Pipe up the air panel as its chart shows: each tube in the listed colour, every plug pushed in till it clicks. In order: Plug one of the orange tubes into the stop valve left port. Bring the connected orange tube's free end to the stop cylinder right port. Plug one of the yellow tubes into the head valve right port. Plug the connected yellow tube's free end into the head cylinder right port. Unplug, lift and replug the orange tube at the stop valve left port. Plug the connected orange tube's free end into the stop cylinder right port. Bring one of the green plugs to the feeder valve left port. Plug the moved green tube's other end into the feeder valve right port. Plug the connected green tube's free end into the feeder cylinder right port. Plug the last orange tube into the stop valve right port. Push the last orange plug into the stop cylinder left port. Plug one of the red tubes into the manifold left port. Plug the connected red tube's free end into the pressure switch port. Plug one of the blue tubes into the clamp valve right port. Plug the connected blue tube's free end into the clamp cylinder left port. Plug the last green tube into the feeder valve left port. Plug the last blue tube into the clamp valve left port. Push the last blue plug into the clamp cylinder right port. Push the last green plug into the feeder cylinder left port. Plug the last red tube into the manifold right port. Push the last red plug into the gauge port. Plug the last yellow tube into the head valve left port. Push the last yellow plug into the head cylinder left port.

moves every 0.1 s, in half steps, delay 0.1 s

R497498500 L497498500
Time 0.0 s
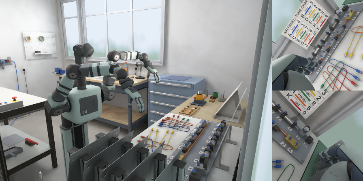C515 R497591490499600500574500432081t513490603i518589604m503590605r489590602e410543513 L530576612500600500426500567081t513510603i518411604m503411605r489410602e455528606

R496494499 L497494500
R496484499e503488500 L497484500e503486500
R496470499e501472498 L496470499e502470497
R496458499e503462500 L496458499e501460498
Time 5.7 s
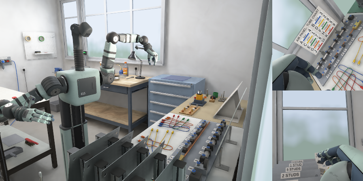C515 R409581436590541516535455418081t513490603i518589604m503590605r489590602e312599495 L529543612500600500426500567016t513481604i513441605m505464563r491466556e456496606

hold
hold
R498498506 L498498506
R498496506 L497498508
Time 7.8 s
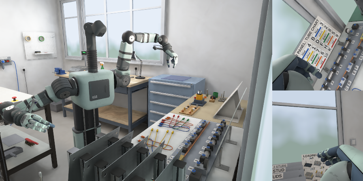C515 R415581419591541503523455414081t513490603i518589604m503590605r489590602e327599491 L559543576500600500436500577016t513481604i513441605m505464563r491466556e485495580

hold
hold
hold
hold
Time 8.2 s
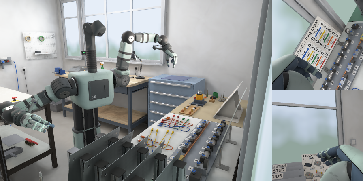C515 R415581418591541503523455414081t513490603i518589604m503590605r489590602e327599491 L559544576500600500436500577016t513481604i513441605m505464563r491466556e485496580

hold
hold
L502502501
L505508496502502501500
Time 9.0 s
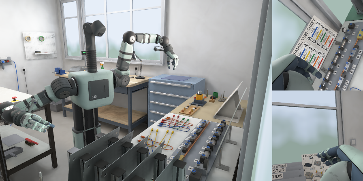C515 R415581418591541503523455414081t513490603i518589604m503590605r489590602e327598491 L560547574497600503440496580016t513481604i513441605m505464563r491466556e488496579

L514578465515522517500e544516488
L512590458515528519500e551520486
L502600454516532522500e555524487
L492608451516534525500e558528487
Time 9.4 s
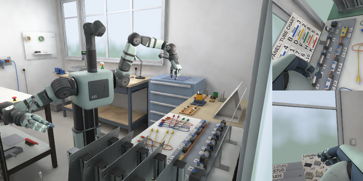C515 R415581418591541503523455414081t513490603i518589604m503590605r489590602e327599491 L563564566486598516456480587016t513481604i513441605m505464563r491466556e498500577

L483612449515536527500e561534486
L470614450511540528500e564540486
L458612450508542529500e563544487
L448604450504542531500e560548491
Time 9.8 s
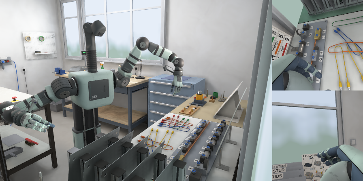C515 R415581418591541503523455414081t513490603i518589604m503590605r489590602e327599491 L559588555473591532487464592016t513481604i513441605m505464563r491466556e511507574

L438594453501540531500e558552494
L432582458499540532500e554552496
L429568461496538532500e550554498
L428556465491536531500e546554500
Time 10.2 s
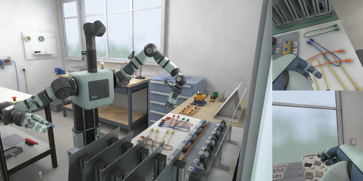C515 R415581418591541503523455414081t513490603i518589604m503590605r489590602e327599491 L546609544464583544525463590016t513481604i513441605m505464563r491466556e523518572

L430544469490532530500e540552503
L435530473488528529500e535548507
L443520476488524526500e531546509
L451512482487520523500e526542509
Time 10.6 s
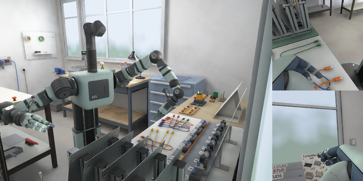C515 R415581418591541503523455414081t513490603i518589604m503590605r489590602e327599491 L531619537458577548554478581016t513481604i513441605m505464563r491466556e532529572

L458504486487518520500e521536509
L466500489487514517500e518532509
L473498492489510514500e514526508
L479498494492508511500e511522506
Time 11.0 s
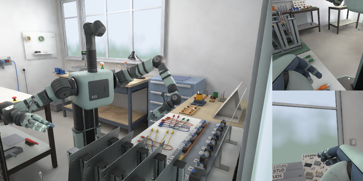C515 R415581418591541503523455414081t513490603i518589604m503590605r489590602e327599491 L521621533452574547567495574016t513481604i513441605m505464563r491466556e537537575

L487498497495504506500
L494498501498502503500
hold
hold
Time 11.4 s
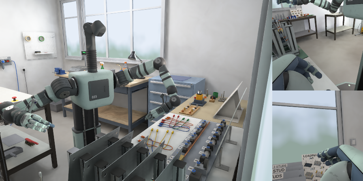C515 R415581418591541503523455414081t513490603i518589604m503590605r489590602e327599491 L518621531450573546570502572016t513481604i513441605m505464563r491466556e538539575

hold
hold
hold
L500500500
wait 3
L499524504
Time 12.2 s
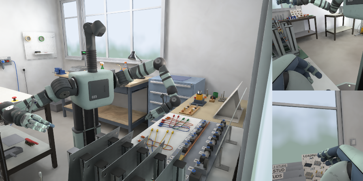C515 R415581418591541503523455414081t513490603i518589604m503590605r489590602e327599491 L518621531450573546570502572016t513481604i513441605m505464563r491466556e539540575

L499552504
L500574503
L499586502
L499586502499500502500
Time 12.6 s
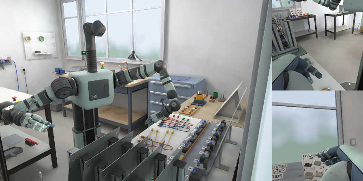C515 R415581418591541503523455414081t513490603i518589604m503590605r489590602e327599491 L518633531450573547570502571016t513481604i513441605m505464563r491466556e541549569

L499578504
L498560503
L498544503
L499522502
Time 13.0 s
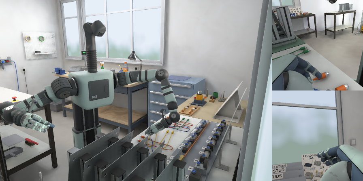C515 R415581418591541503523455414081t513490603i518589604m503590605r489590602e327599491 L518648531449573547570503571016t513481604i513441605m505464563r491466556e541559566

hold
hold
hold
L484504518500496500500
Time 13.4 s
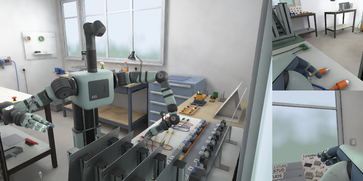C515 R415581418591541503523455414081t513490603i518589604m503590605r489590602e327599491 L518650531450573546570503571016t513481604i513441605m505464563r491466556e541561565

L470510533498492499500
L470520533498492499500
L475528526500494500500
L485528516501496498500
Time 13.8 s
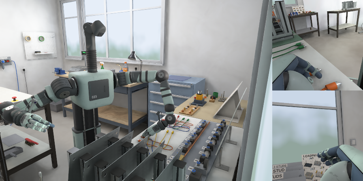C515 R415581419591541503523455414081t513490603i518589604m503590605r489590602e327599491 L513654536448573544567503575016t513481604i513441605m505464563r491466556e542560568

L492520507
L498512503
hold
hold
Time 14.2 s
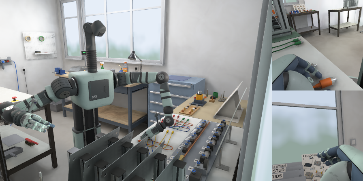C515 R415581418591541503523455414081t513490603i518589604m503590605r489590602e327599491 L511658538448573543566502575016t514481604i513441605m505464563r491466556e542563568

hold
Lt498500501
hold
hold
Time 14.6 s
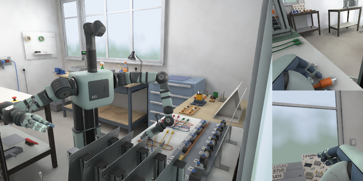C515 R415581418591541503523455414081t513490603i518589604m503590605r489590602e327599491 L511658538448574543566502575016t514481604i513441605m505464563r491466556e542563568

hold
Lt497501500
hold
L499502502t498496499i500502500
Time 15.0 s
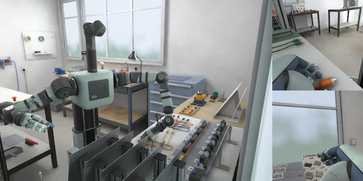C515 R415581418591541503523455414081t513490603i518589604m503590605r489590602e327599491 L511658538448574543566502575016t514480605i513441605m505464563r491466556e542563568

L499506502t499494499i500504500
L499508502
L499506502t498495500i500504500
Li500504500
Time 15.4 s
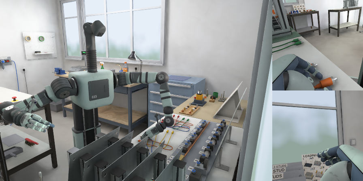C515 R415581418591541503523455414081t513490603i518589604m503590605r489590602e327599491 L511658537448573543566502575010t515476604i513443605m505464563r491466556e542563567

Lt498497500i500504500
Lt498496500i500505500
Lt498495500i500505500
Lt498495500i500506500
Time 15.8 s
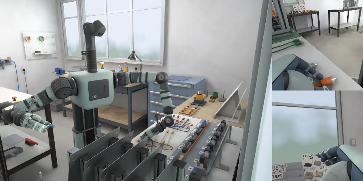C515 R415581418591541503523455414081t513490603i518589604m503590605r489590602e327599491 L511658537448574543566503575007t515474605i513446606m505464563r491466556e542563567

Lt497495500i500507500
Lt498494499i501508499
Lt498495498i500507498
Lt499489496i502513495m500500498r500500498
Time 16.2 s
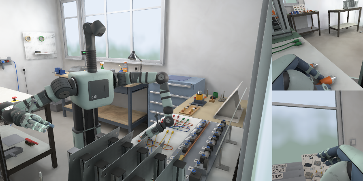C515 R415581418591541503523455414081t513490603i518589604m503590605r489590602e327599491 L511658537448574543566503575003t515471605i513448607m505464563r491466556e542563567

Lt500483493i503518492m500500497
Lt500482493i503519492r500500497
Lm500500497
Lm500500497r500500498
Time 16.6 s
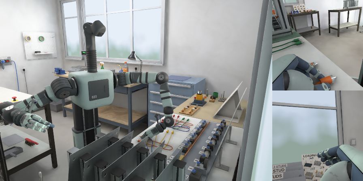C515 R415581418591541503523455414081t513490603i518589604m503590605r489590602e327599491 L511658537448573543566502575001t516470604i515449606m505463560r491466553e542563567

Lr500500498
Lm500500497r500500498
hold
Lm500500497r500500498
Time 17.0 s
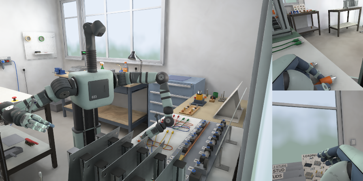C515 R415581418591541503523455414081t513490603i518589604m503590605r489590602e327599491 L511658537448574543566502575001t515470604i514449606m505463556r491466551e542563567

hold
hold
Lm500499498r500499498
hold
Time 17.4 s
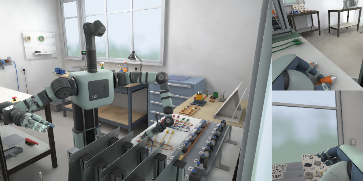C515 R415581418591541503523455414081t513490603i518589604m503590605r489590602e327599491 L511658537448574543566502575001t515470604i514449606m505463554r491466549e542563567

hold
hold
L503488502t500483494r500499499
L506468499
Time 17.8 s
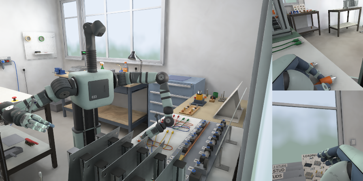C515 R415581418591541503523455414081t513490603i518589604m503590605r489590602e327599491 L511658537448573543566502575001t515470604i514449606m505462552r491465548e542563567

L510442493t501485495i502516494
L514420488t501490497i501511496r500499500
L517404485494496498500t501492497i500509497e496434542
L521396483488492493500t501491497i500510497e492430560
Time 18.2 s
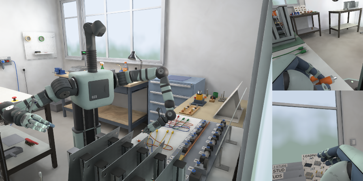C515 R415581418591541503523455414081t513490603i518589604m503590605r489590602e327599491 L514644535448574543565502576002t514470605i514449606m505462552r491464547e542554570

L525394481481488488500e486430565
L526394479480486487500t501488496i501512496
L525394477480486487500t501487495i502514495
L524394478480486487500t502485495i503515495
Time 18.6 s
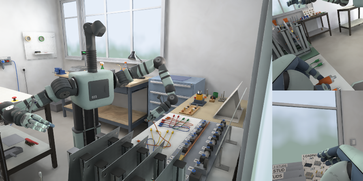C515 R415581419591541503523455414081t513490603i518589604m503590605r489590602e327599491 L520618529452584524557509581002t515470604i513449606m505462552r491463547e538536588

L526394479478486486500t501487496i502514495
L523394483478486486500t500492498i501509497
L519394485477486487500m500500501
L515392487478486489500
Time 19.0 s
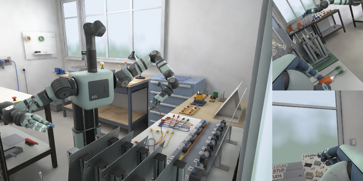C515 R415581418591541503523455414081t513490603i518589604m503590605r489590602e327599491 L525598524459591507551516585002t515471605i513449606m505462552r491463547e533529599

L514392488480484487500
L512394491480486487500e477496553
L506410495481488488500e501532551
L504428498484490491500e514546541
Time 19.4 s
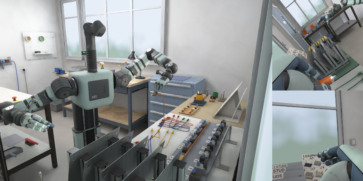C515 R415581418591541503523455414081t513490603i518589604m503590605r489590602e327599491 L528575521468594488543526586003t515471605i513449606m505462553r491463547e527526611

L504436501488492493500e512536524
L503426502487492490500e507528518
L499408502483488487500e503522515
L496392502478486486500e500512513
